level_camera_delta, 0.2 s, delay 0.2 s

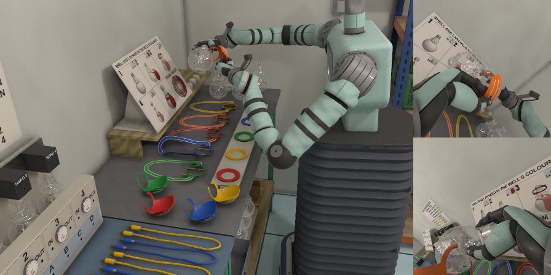R -36 446 1572, -17 12 -98, -99 0 17, 32, tips 12 14 104, 20 58 105, 5 59 105. L 57 456 1485, 22 -10 97, 97 0 -22, 0, tips 13 -35 103, 21 -43 105, 6 -43 104. Base. Camera 1596, -2 47 88, 100 5 0

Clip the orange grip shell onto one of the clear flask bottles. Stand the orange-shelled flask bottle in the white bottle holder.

R500500500500500500485t501518496i499492498m500490496 L485500502500489498500t504479490i496511495m498509495 B500500500
